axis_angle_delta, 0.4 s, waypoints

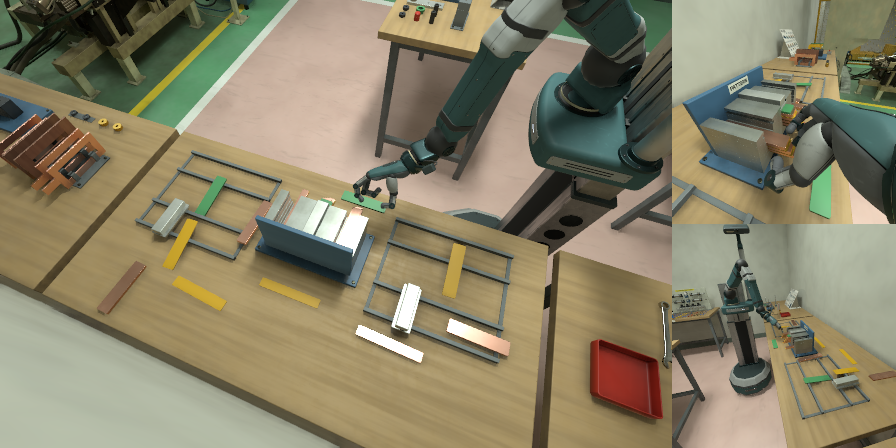R 492 405 113, 3 66 -75, 100 -2 2, 28, tips 16 18 107, 16 78 111, 6 44 73. Base. Camera 411 883 842, 18 -47 -87, -94 -35 -1

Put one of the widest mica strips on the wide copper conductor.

position: 0.0 0.0 0.0; gripper: 2.9; thumb: 0.0 -0.1 0.0; index: 0.0 -0.1 -0.2; middle: 0.0 0.0 0.1
base: -1.2 0.0 -0.1
